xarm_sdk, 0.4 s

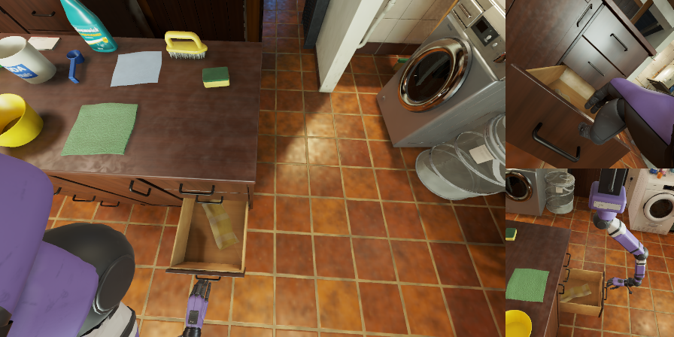R -19 -172 198, 1 51 -86, 1 86 51, 28, tips 15 26 122, 21 69 123, 4 69 123, -13 69 120, -28 71 107. Base. Camera 197 56 1075, -2 36 -93, 100 6 0
arm.set_servo_cartesian([-19.3, -171.9, 197.8, 149.4, 0.1, 179.6])
arm.set_gripper_position(255)
arm.move_thumb(15.2, 25.9, 122.1)
arm.move_index(20.8, 68.8, 122.9)
arm.move_middle(4.0, 68.8, 123.0)
arm.move_ring(-12.9, 69.2, 119.7)
arm.move_little(-27.7, 71.3, 107.4)
base.move(0.0, 0.0, 0.0)

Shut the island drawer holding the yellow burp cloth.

arm.set_servo_cartesian([-19.4, -191.2, 151.0, 158.9, 0.3, 179.6])
arm.set_gripper_position(258)
arm.move_thumb(15.3, 25.6, 122.3)
arm.move_index(20.8, 68.9, 123.0)
arm.move_middle(4.0, 68.9, 123.1)
arm.move_little(-27.7, 71.1, 107.4)
base.move(0.1, 0.0, 0.0)
